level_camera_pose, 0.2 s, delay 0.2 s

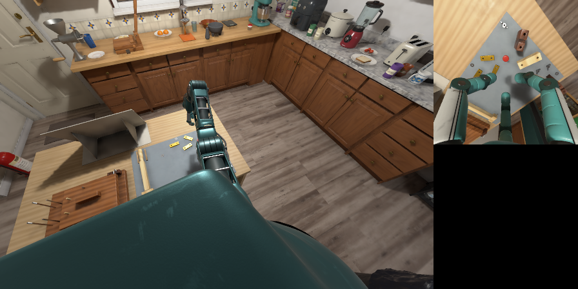R -118 583 557, 0 100 0, 59 0 -81, 39, tips 0 -28 152, 24 14 152, -24 14 152. Base. Head 64 56. Camera 811, 0 83 56, 100 0 0
R471646389500600500559500419039t500500500i500500500m500500500 B500500500 E500500

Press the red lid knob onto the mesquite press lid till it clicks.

R471657389500600500559500419040
